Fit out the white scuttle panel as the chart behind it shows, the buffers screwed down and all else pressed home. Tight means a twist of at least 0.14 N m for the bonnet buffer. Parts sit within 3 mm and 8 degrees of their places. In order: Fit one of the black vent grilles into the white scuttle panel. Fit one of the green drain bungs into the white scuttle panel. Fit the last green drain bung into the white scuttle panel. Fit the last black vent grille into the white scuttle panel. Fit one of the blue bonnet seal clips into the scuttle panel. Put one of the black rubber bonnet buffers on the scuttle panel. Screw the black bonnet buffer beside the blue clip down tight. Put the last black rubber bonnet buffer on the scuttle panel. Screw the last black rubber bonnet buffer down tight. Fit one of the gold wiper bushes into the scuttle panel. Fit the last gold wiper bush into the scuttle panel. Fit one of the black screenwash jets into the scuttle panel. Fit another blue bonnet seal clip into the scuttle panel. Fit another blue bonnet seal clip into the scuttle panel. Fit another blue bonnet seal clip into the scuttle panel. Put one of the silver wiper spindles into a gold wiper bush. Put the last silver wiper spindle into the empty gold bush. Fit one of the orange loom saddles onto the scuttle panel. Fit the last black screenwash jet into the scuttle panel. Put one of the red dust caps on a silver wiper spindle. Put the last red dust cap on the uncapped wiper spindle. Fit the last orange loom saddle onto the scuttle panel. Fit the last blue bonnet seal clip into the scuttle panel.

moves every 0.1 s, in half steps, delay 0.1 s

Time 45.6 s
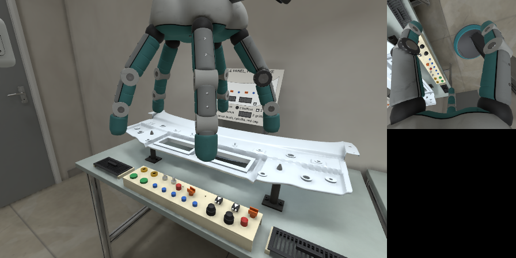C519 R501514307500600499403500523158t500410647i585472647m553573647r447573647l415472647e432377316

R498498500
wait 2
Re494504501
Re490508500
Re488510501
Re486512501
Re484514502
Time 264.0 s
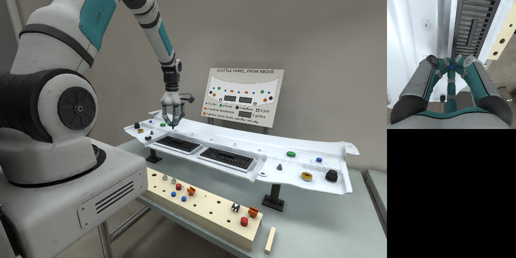C519 R477564464500600499401500484011t500486647i513496646m508511646r492511647l487496646e456449381

R507496552
R505498536
R504498524
R501500514
R500500510502500500500
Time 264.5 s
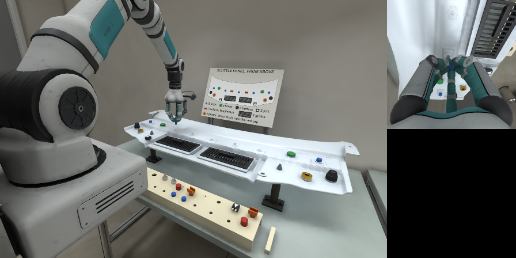C519 R479564477500600500401500484011t500486647i513496646m508511646r492511647l487496646e457455388

R500504506
R497504505
R496504501
R498502499
hold
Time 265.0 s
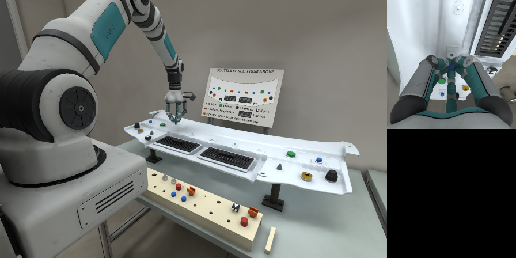C519 R478565479500600500401500484011t500486647i513496646m508511646r492511647l487496646e457457389

hold
R501510496502500500500
R501522496504500499500
R501524496504500499500
R501522496
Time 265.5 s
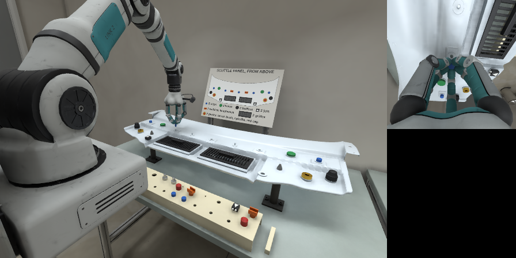C519 R478569479501600502401501484011t500486647i513496646m508511646r492511647l487496646e457457390

R501518498
R501512498
R501510498
R501510498
hold
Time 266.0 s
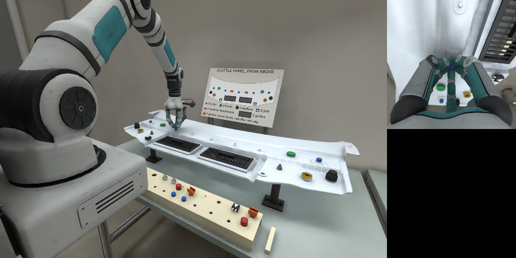C519 R478574478501600502401501484011t500486647i513496646m508511646r492511647l487496646e457459391

hold
R501498496
hold
R501500498t500515491i481505488m490484488r512483487l519506487
R501506498t500525482i468509475m482473475r520472474l532510474
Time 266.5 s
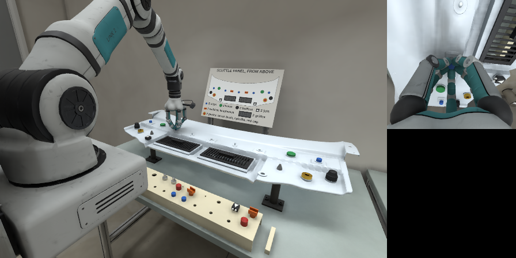C519 R478574478501600502401501484011t500486647i513496646m508511646r492511647l487496646e457459391

R501514496t500533472i459512459m476465459r526465458l541513458
R501520496i459513458m475465459r525464457l541512458
R501520498
R501526498i460512460
R501532496t500531474i459513458m475466459r525464457
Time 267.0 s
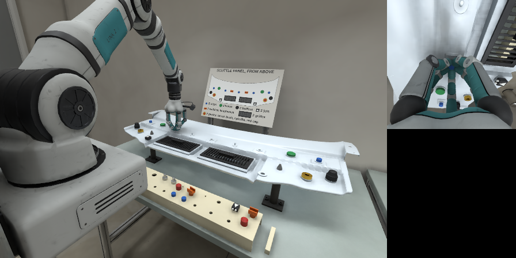C519 R478576479501600503401501484009t500488645i512496645m508510645r493511646l488497645e457461393

R501532496
hold
R501526496
R501520496
R501510496
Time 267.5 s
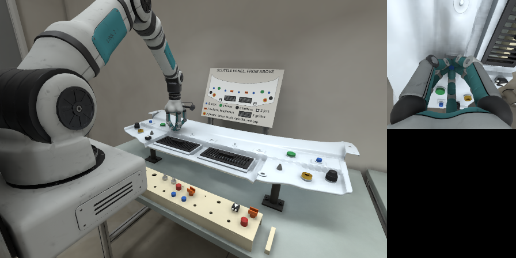C519 R478576479501600503401501484009t500488645i512496645m508510645r493511646l488497645e457461393

R501500496
R501496496
R501492496
hold
hold
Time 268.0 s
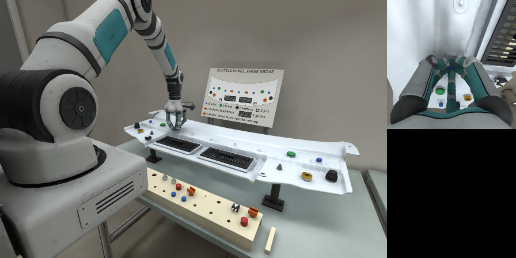C519 R478576479501600502401501484009t500487645i512496645m508510645r493511646l488497646e457460392

R501496496
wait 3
Rt500521486i472509478m483477478r518475477l529508478
Rt500504498i494502497m497495497r504495497l506502497
Rt500499500i501500500m501500500r499500500l499500500
hold
Rt500500499i500500499m500500499r500500499l500500499
Rt500500499i500500499m500500499
Rt500497499i503499499m502502499r499502499l498499499
Rt500494500i505498500m503504500r497505499l496498499
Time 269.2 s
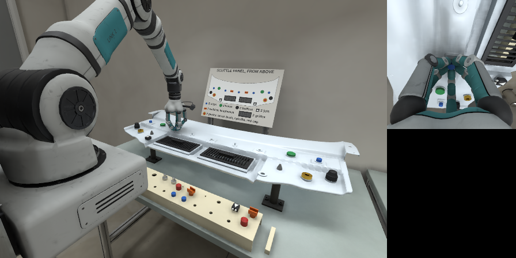C519 R478576478501600502401501484015t500485646i514495646m509512646r491513647l484496646e457460392

Ri505498501m503505501r497505500l495497500
Rt500497501m502503501r498503500
R500494498r499501501l498499501
R501482498
R502468493i501500500m500501500
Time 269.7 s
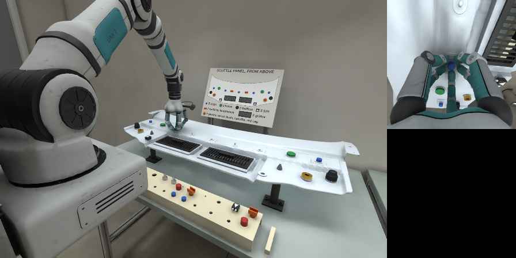C519 R478575478501600502401501484026t500479646i519493646m512516646r488517646l480494646e457459391

R501460481500504500500
R499464463500510500500t500499500m500501501
R500480440500514500500
R501492419500518502500
R499500405499522502500
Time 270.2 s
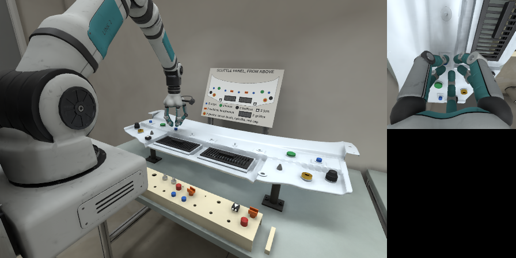C519 R478568469501600503400501492027t500478646i520493646m513518647r488517647l479494647e456449382

R499502397498524500500
R501502395498526500500
R501502395498526500500
R499504395496524501500
R501506395496524501500
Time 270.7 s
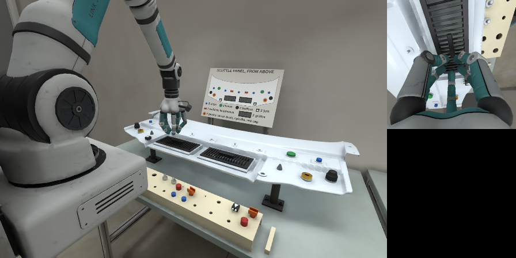C519 R478569441501600502401500516027t500478646i520493646m512518647r488517647l479494646e454438365

R503510396498526500500
R505518398498526500500
R508528401498526500500
R511538404498526500500
R514546408500526500500
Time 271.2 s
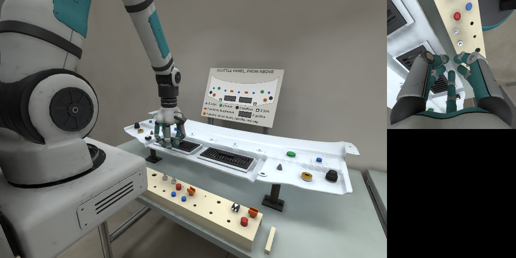C519 R479575413500600500408500539027t500478646i520493646m512518647r488517647l479494646e454433354

R516550416500524500500
R516550424500522500500
R515544435500518500500
R512536448500516500500
R509528461500512498500
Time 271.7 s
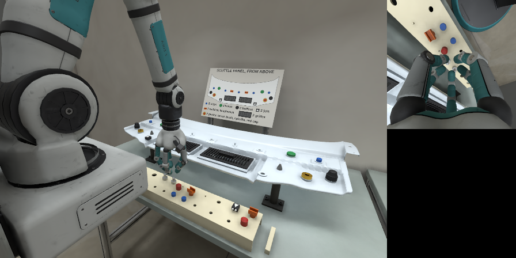C519 R483588393500600501418499558027t500478646i520493646m512518647r488517647l480494646e460434354

R506520474498508499500
R502514483
R502512491500502500500
R501510496
R500508500
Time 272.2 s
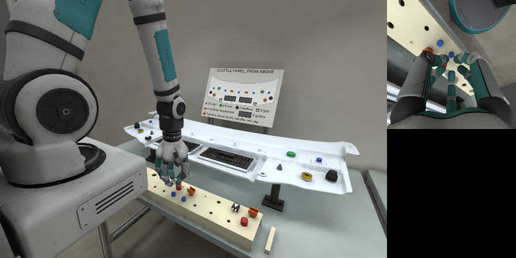C519 R484593388500600500422500562027t500478646i520493646m512518647r488517647l480494646e463436357

R499506502
hold
R500500498
hold
hold
R501506498
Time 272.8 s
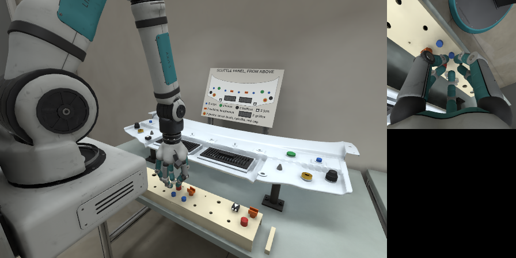C519 R483594388500600500422500562027t500478646i520493646m512518647r488517647l480494646e463437358

R501516498
R500528498
R500538498
R500538498
R501530498
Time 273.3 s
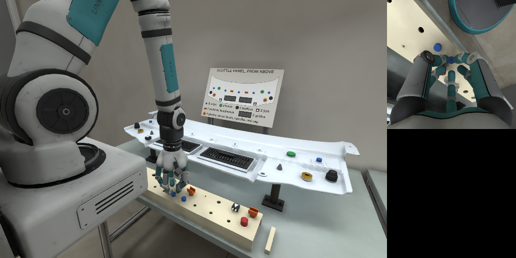C519 R483603388500600500422500562027t500478646i520493646m512518647r488517647l480494646e468442366

R501520498
R500512498
hold
hold
hold
Rt500503500i497501500m498496500r502497500l503501500
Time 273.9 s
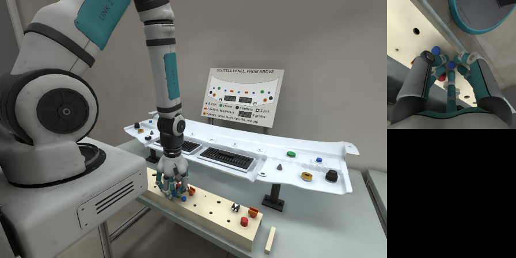C519 R483606388500600500422500562027t500478646i520493646m512518647r488517647l480494646e470444368

Rt500505500i496501500m497495500r503496500l505501500
Rm497495500r503496500
Rt500505500i496502500m496495499r503495500l505501500
Rt500505500i496502500m496495499r503495500l505502500
Rt500505500i496502500m496495500r503495500l505502500
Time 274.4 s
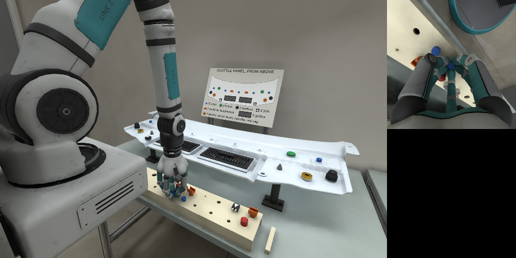C519 R483606388500600500422500562014t500484647i515495647m509512647r491512647l485495647e470444368

Rt500499500i495501500m500500499r501499499l500500499
Rt500503498i496501498m497496497r503495497l505502497
Rt500508495i491503494m493491493r507490493l511504493
Rt500512494i487504491m490487491r510486491l516505491
Rt500512494i486505491m490486491r510486490l516505491
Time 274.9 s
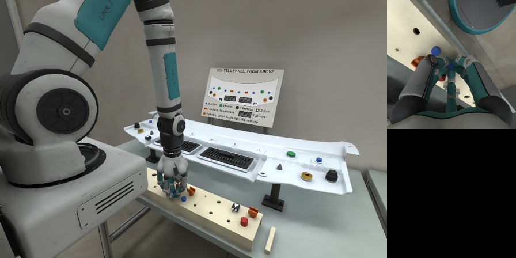C519 R483606388500600500422500562011t500485646i513496646m508511647r492511647l486495647e470444368

hold
hold
R501488498m490487490
R501474498
R500450500
R503430505
